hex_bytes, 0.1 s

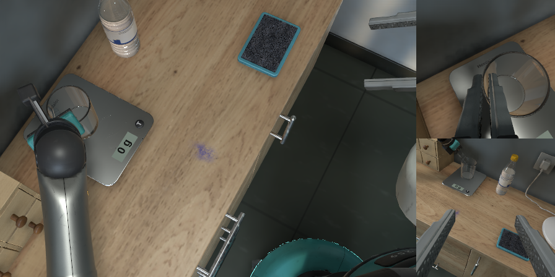R 232 586 326, -86 47 19, 14 -13 98, 80. L -288 799 316, -35 76 55, 81 -4 58, 7. Camera 903, 0 95 32, 100 0 0

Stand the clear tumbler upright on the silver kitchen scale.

8008008008008008000007EF800813800800800FFF
